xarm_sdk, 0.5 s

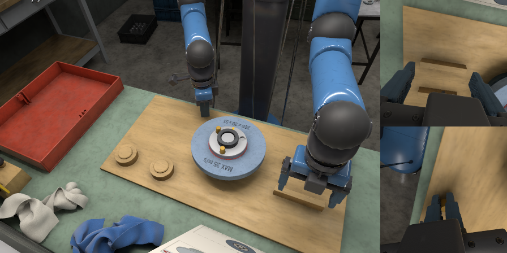R 366 -54 880, 0 0 -100, 88 47 0, 11. L 585 287 970, 0 -1 -100, -1 -100 1, 94. Base. Camera 912 224 1526, -55 -35 -76, -43 90 -10
right.set_servo_cartesian([366.0, -54.4, 880.4, 179.9, 0.0, 118.1])
right.set_gripper_position(103)
left.set_servo_cartesian([585.3, 286.8, 969.7, 179.7, 0.1, -0.4])
left.set_gripper_position(846)
base.move(0.0, 0.0, 0.0)

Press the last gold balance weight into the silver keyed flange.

right.set_servo_cartesian([366.0, -54.5, 880.4, 179.8, 0.0, 118.1])
right.set_gripper_position(4)
left.set_servo_cartesian([587.7, 300.7, 964.9, 180.0, 0.0, -0.4])
left.set_gripper_position(850)
base.move(-0.1, -0.1, 0.0)
